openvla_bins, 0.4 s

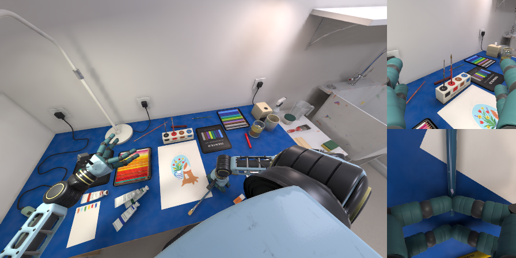R 128 296 706, 0 66 75, -70 -54 47, 0, tips 19 -6 108, 19 7 108, -19 6 108, -19 -6 108. L -285 70 529, 55 -62 55, 83 42 -36, 112, tips 19 66 131, 19 -66 131, -19 -66 131, -19 66 131. Base. Head -34 49. Camera 720, 0 -66 -75

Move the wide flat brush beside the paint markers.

128 127 128 128 128 128 0 128 128 128 128 128 128 128 128 128 128 128 128 128 128 128 128 128 128 255 128 128 128 128 128 128 128 128 128 128 128 128 128 128 128 128 128
